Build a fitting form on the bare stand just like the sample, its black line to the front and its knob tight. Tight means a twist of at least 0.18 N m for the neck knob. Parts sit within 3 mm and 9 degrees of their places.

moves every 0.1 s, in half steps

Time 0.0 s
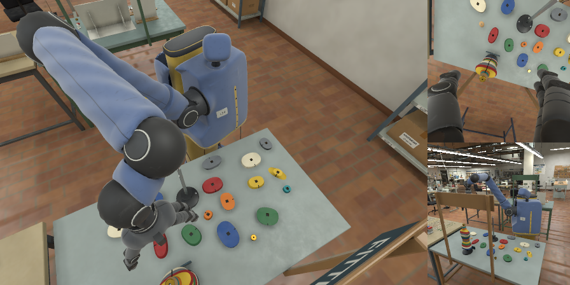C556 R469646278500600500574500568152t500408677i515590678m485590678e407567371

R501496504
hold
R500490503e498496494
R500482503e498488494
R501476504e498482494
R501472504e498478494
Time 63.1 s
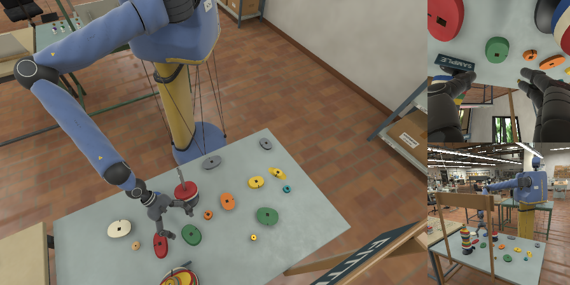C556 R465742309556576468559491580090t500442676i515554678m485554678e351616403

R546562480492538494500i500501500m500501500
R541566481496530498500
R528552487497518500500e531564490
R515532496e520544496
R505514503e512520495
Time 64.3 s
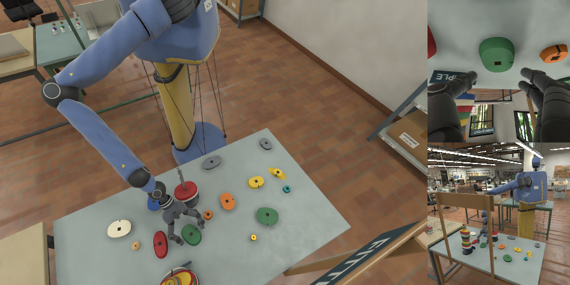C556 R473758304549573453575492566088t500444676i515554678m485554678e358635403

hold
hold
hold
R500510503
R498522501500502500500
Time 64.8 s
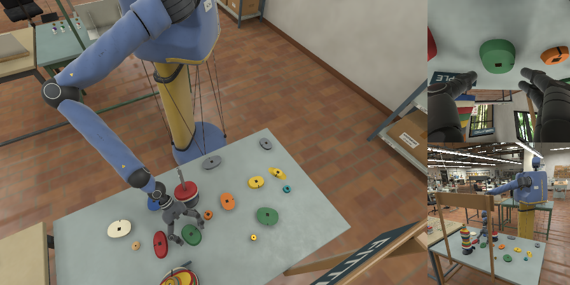C556 R473759304549573453575492566088t500444676i515554678m485555678e358636403

R498526501
R501526504e513526500
R501518502e510528505
R503510503t500504500i500496500m500496500e508528506
Rt500512500i500488500m500488500e505518503
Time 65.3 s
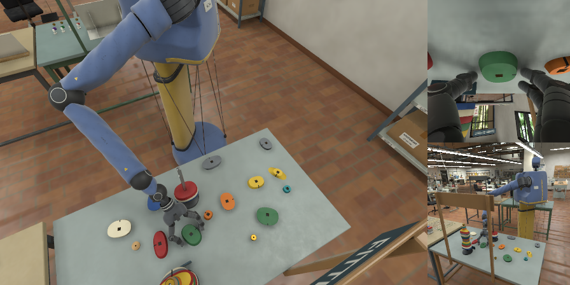C556 R473765304549573452575492565084t500446676i515553678m485552678e359642405

Rt500512500i500488500m500488500
Rt500512500i500488500m500488500
Rt500512500i500488500m500488500
Rt500503500i500497500m500498500
Rt500511497i500490498m500495498
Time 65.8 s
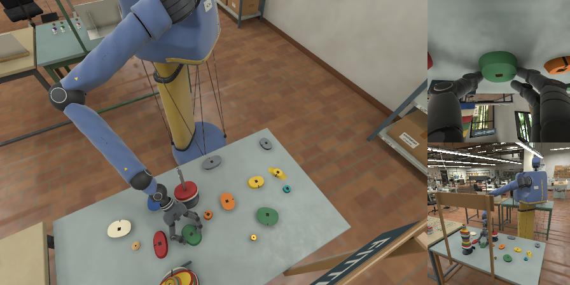C556 R473765304549573453575492565062t500457677i515544679m485538678e359642405

Rt500520495i500482497m500490497
Rt500522494i500480496m500488497
R501496502t500523494i500475495m500488497
R501494502t500523495i500472495m500491499
Ri500471494
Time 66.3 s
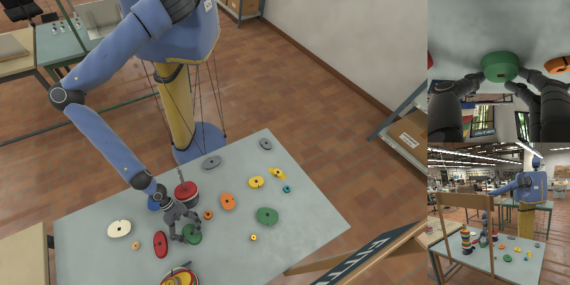C556 R473764304549573452575492565050t500462676i515547679m485522674e359642405

R501492502t500521495i500470494
R501478502
R503460503500498500500
R502426506500488500500t500519495m500501500
R503396510500478500500e479432491
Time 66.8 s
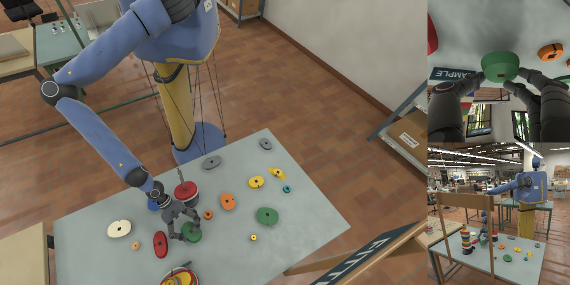C556 R473752305552573455571492570049t500462676i515547679m485521675e356635404

R500382513500466500500e476432499
R497380515500454500500e483416489
R496378517500448500500e494400474
R494376515500446500500e501398470
R491376518502444499500e508402469
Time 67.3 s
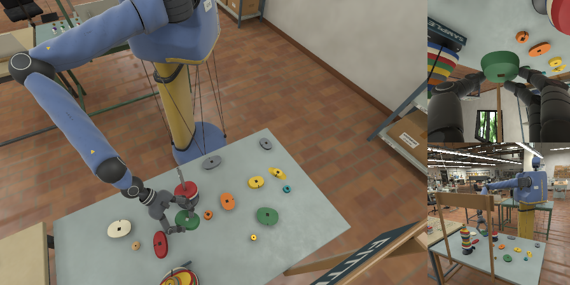C556 R472719310565573482534493594049t500462676i515547679m485521675e351609402

R491376523502444499500e514402467
R489380527502446499500e523402468
R489386533502446499500e528406465
R492392541502448499500e536408465
R496402551503450500500e535414467
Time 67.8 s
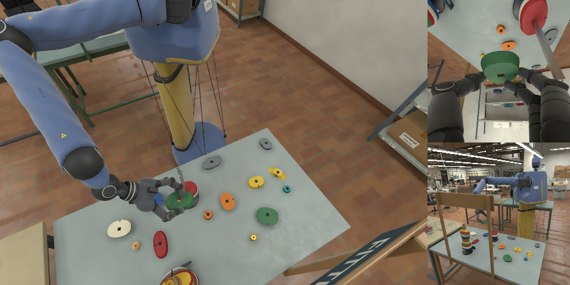C556 R468688320566574515485493599049t500462676i515547679m485521675e354581397

R495408565503456500500
R493418585502466499500
R490436597503478497500
R492466599e470484541
R494492583e473506536
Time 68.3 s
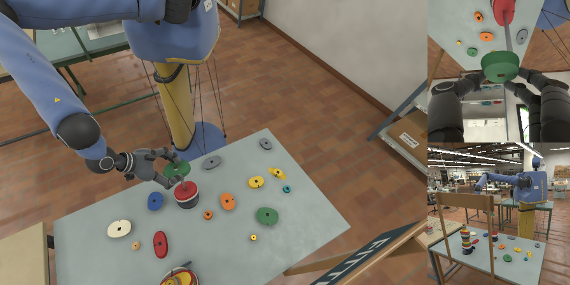C556 R466673344561573529465492593049t500462676i515547679m485521675e351565404

R497506555502498499500e483510520
R499508527e495506504
R503504510
hold
hold
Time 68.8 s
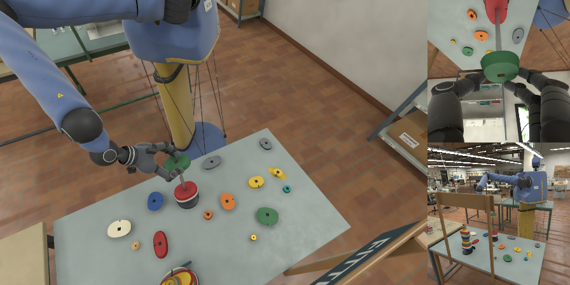C556 R465674349562573530464492593049t500462676i515547679m485521675e348566408

hold
hold
hold
hold
hold
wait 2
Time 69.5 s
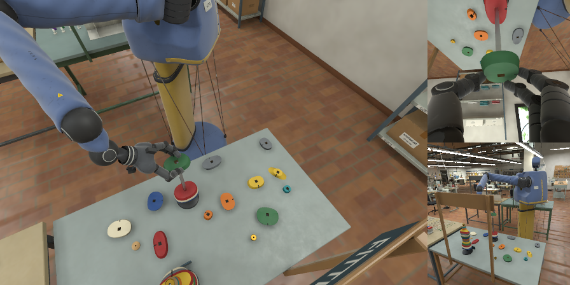C556 R465674349562573530464492593049t500462676i515547679m485521675e348566408

R505496503
hold
hold
hold
R503506500501500502500t500521494i500474495
R503518497503500503500
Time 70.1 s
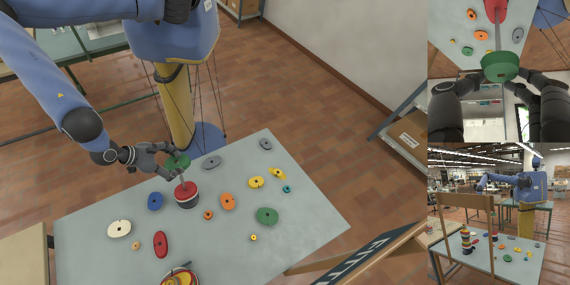C556 R465675349561573530464491593049t500463676i515547679m485521675e348566408

R503526497504500505500
R504530499
R504526502
R503518503
R500512503
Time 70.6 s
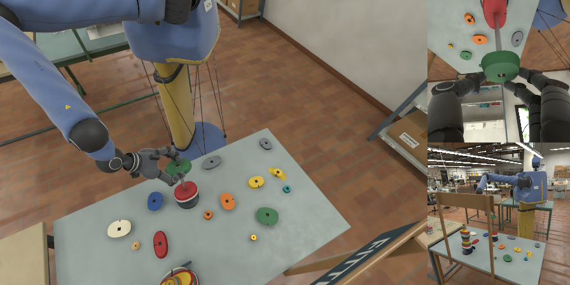C556 R466682348560573532464489593049t500463676i515548679m485521675e351568404

R500510503
R501512502
R503520503
R503530503
R501542502
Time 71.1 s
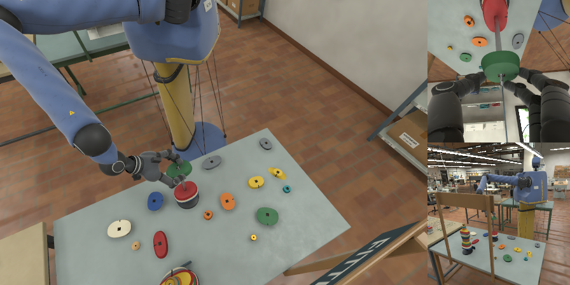C556 R466688348560574532464489593049t500463676i515548679m485521675e352569402

R501552502
R503558503
R503562503
R501564502
R501564502
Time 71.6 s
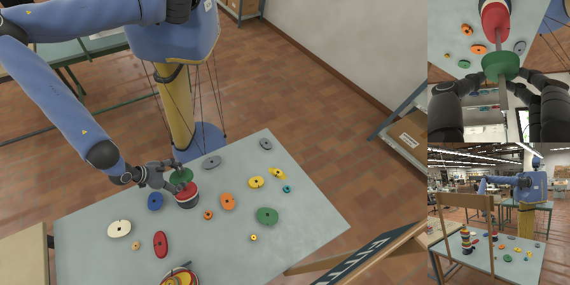C556 R466705348560573532464489593049t500463676i515548679m485521675e356576396

R501562502500500500500
R503562503
R501562502
R501562502
R501562502
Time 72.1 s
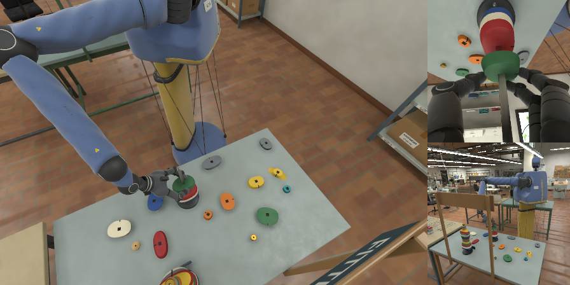C556 R466724348560573533464489593049t500463676i515548679m485521675e361583389

R503558503
R500550503
R500534503
R501516502500500500500
R501506502t500511497i500485498
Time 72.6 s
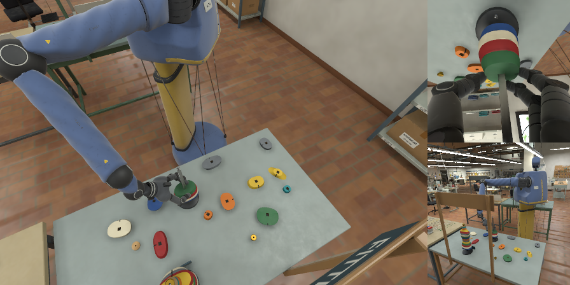C556 R466736348560573533464489592049t500464676i515548679m485521675e365589384

Rt500501500i500498500
Rt500498500i500501500m500501500
R501498504t500497500i500502500m500503500
Rt500496500i500503500m500505500
Rt500492500i500506500m500512501
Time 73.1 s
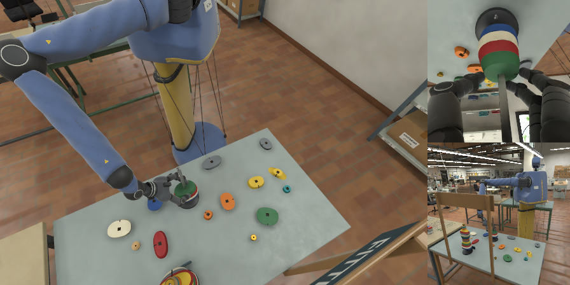C556 R466736348560573533464489593055t500460676i515551679m485524675e366589384

Rt500482501i500514500m500527503
R501496502t500481501i500516500m500530503
Rt500487500i500509499m500523501
Rt500495500i500501499m500512500
Ri500496500
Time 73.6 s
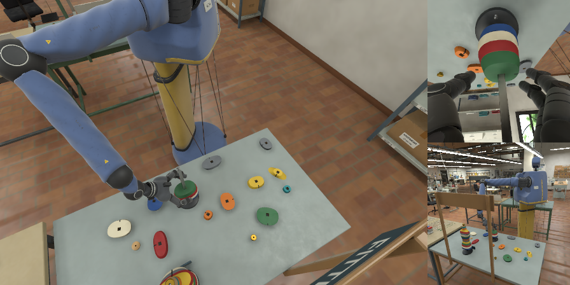C556 R466736348560573533464489593099t500440677i515565678m485557678e365589384

Ri500494500
hold
hold
R489486493
R476474481i500499500
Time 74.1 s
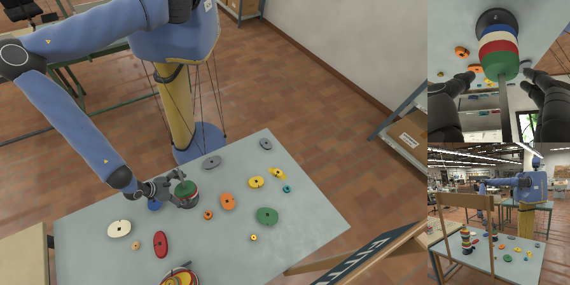C556 R465735347560573533464489593097t500439677i515560678m485558678e365588384

R461458457
R456444432t500503500i500496500m500495500
R472448411t500504500i500495500e528486474
R500458401t500504500i500495500m500494500e546506458
R539472407t500503500i500495500m500495500
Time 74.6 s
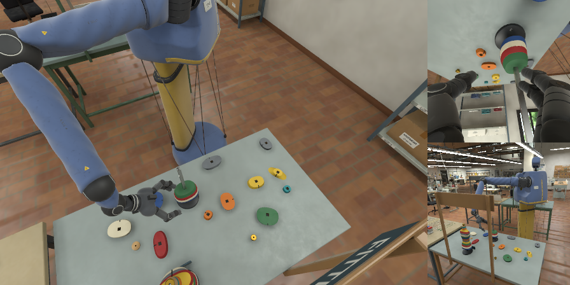C556 R457723327560573533464489593089t500443677i515555678m485554678e369582381

R573486425500498503500i500495500
R603498458496496511500t500502500i500496500
R620506490493496519500t500504500e576512444
R620512521490492532500t500502500i500498500m500497500e581510444
R619512541486488543500t500507500i500495500m500494500
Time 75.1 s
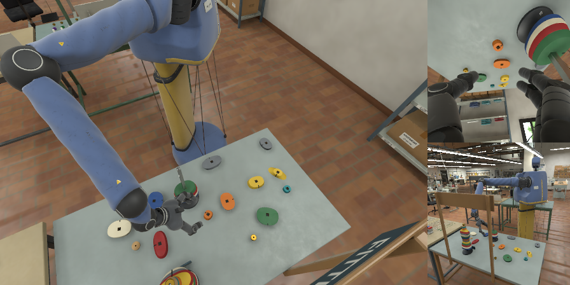C556 R483724318548582532462487591081t500447677i515550678m485550678e388584367

R616514554484488550500t500502500i500499500m500499500
R613518562483488551500i500501500m500502500
R605518566483486548500
R594516565483488545500
R581514562482490541500
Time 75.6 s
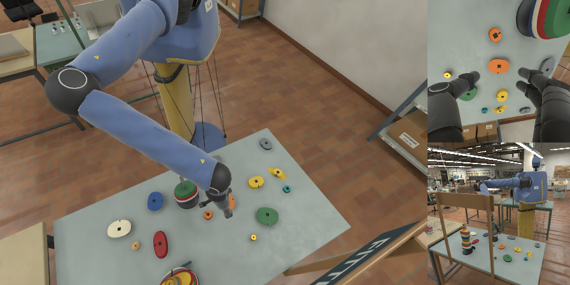C556 R511729334504598521458483589078t500449677i515549678m485550678e419590352

R574514560483490538500
R570514558484490537500
R558510550487492532500e636546482
R540506535490494522500e604528490
R528504526493496516500
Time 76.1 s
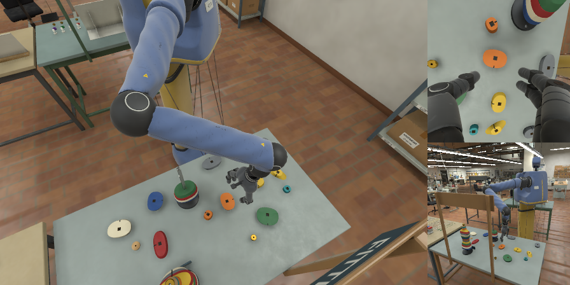C556 R528733346475597507457483588078t500449677i515550678m485550678e452602346

R522506526493496514500
R522506526493496514500e575506499
R525506526493496514500e587490500
R528502524493496514500e593480502
R526502525493496514500e592480506
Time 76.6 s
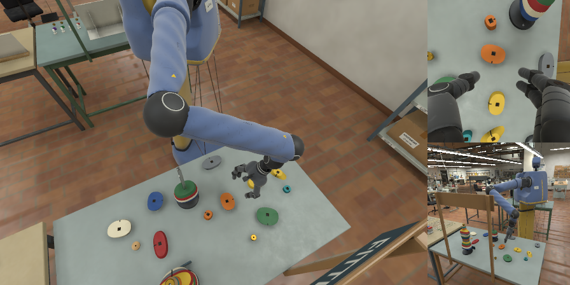C556 R535735353463593500456482588078t500449677i515550678m485550678e474601346

R530506529490496516500e611480514
R534510537490496519500e639484522
R541510539488496520500e648484532
R541510539487494522500e650488544
R544514539488494520500e646500552
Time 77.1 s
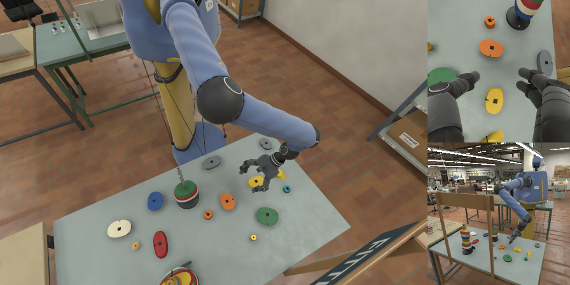C556 R544738361448585489455483588078t500449677i515550678m485550678e509595353

R546526542489496517500e643514560
R549530542489496517500e644526572
R548536538490494516500e631530578
R536554527493496511500e614536576
R521562516495498507500e577544560
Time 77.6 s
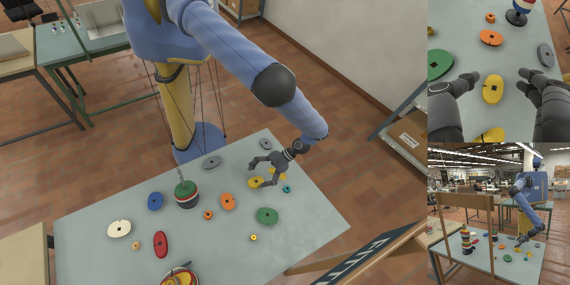C556 R557749370436574480454484587078t500449677i515550678m485550678e545601373

R509548508e540544535
R498530501e516528516
R496510501e505512506
Re503508503
hold
